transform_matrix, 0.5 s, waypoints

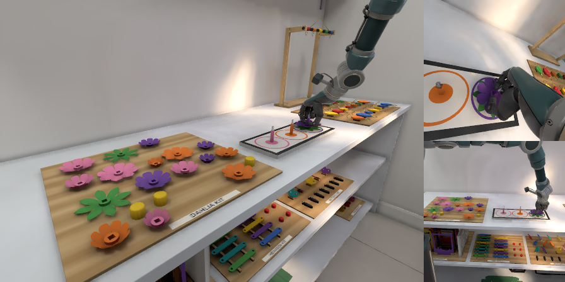R 264 -698 24, 9 11 -99, 78 -62 0, 7, tips 17 30 107, 18 61 108, 6 44 67, -10 42 60, -21 41 54. Base. Camera 100 158 261, 54 -77 -35, -82 -57 -2
matrix: 0.617 0.782 0.092 0.264 0.774 -0.624 0.109 -0.698 0.143 0.004 -0.990 0.024; gripper: 0.007; thumb: 0.017 0.030 0.107; index: 0.018 0.061 0.108; middle: 0.006 0.044 0.067; ring: -0.010 0.042 0.060; little: -0.021 0.041 0.054
base: 0.000 0.000 0.000

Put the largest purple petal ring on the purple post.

matrix: 0.618 0.781 0.092 0.264 0.773 -0.625 0.108 -0.698 0.142 0.004 -0.990 0.021; gripper: 0.004; thumb: 0.017 0.031 0.105; index: 0.019 0.057 0.106
base: -0.001 0.000 0.000
